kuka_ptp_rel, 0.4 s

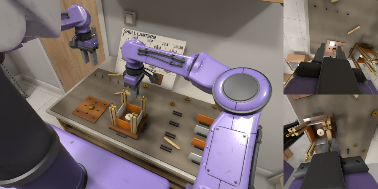R joints 126 5 69 85 -23 -95 9, 448 59 170, 0 0 -100, 100 -1 0, 11. L joints 140 53 49 89 -25 -114 63, 519 342 218, 0 0 -100, 0 -100 0, 40. Torso joints 724. Base. Camera 39 -136 626, 65 26 -71, 40 -92 3

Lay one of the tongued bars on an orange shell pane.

R: PTP_REL {A1 -3.05, A2 -0.46, A3 -2.33, A4 2.27, A5 -5.19, A6 5.80, A7 -0.87}
R: GRIP(0.1)
